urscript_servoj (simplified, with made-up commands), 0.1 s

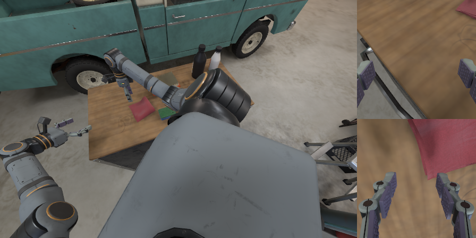R joints 29 25 78 30 -109 140, 538 -358 66, -2 12 -99, -60 79 10, 55. L joints 50 -12 33 50 -74 -87, 642 -96 85, 6 -84 -55, -100 -8 1, 106. Torso joints 921. Camera 83 -60 636, 19 -43 -88, -91 -42 0
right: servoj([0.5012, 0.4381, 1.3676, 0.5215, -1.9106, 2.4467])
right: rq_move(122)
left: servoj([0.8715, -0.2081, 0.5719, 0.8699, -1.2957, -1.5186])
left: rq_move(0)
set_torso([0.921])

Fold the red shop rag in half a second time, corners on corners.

right: servoj([0.3725, 0.3867, 1.5744, 0.4574, -1.9409, 2.3135])
right: rq_move(157)
left: servoj([0.8693, -0.2091, 0.5763, 0.8679, -1.2955, -1.5166])
